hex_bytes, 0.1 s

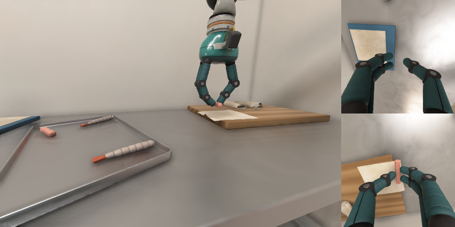R 112 35 336, 0 100 0, -100 0 -7, 8, tips 0 -13 145, 12 12 147, -12 12 147. L -420 19 204, -5 98 18, 29 19 -94, 21, tips 0 20 145, 12 -19 146, -12 -18 147. Base. Head -18 12. Camera 954, 0 21 98, 100 0 0

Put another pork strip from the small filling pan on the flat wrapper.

7937A38397FB7E77CCFFF800800800800800800800800800800800800800800800D3C800800800800800800800800800800800800800800
